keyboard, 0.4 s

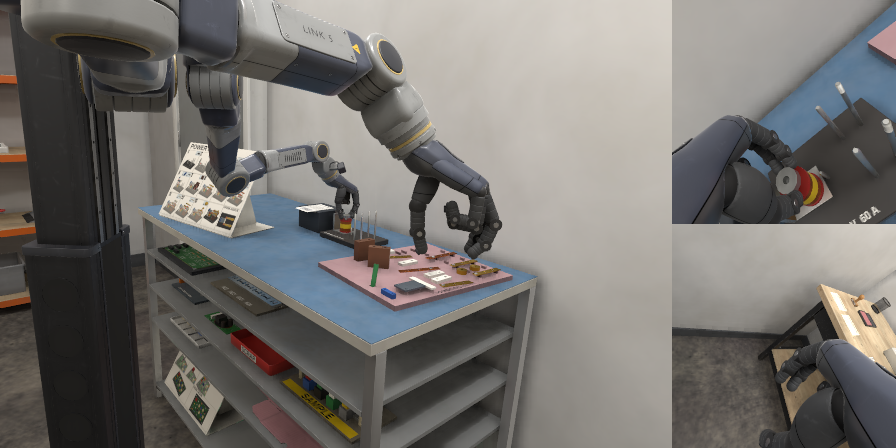R 151 171 576, 1 100 0, 100 -1 0, 49, tips 15 14 125, 24 79 126, 6 78 125, -10 40 66, -21 40 60. L 46 347 1479, 1 100 1, -82 1 -57, 23, tips 15 -29 125, 24 -65 126, 6 -68 126, -10 -40 66, -22 -39 59. Base. Camera 428, 1 25 97, 100 -4 0

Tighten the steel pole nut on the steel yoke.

L> a1 w2 e40 x21 thumb 3 -25 -12 index -2 14 -5 middle -1 14 -6 ring 0 0 -5 little 0 0 -2
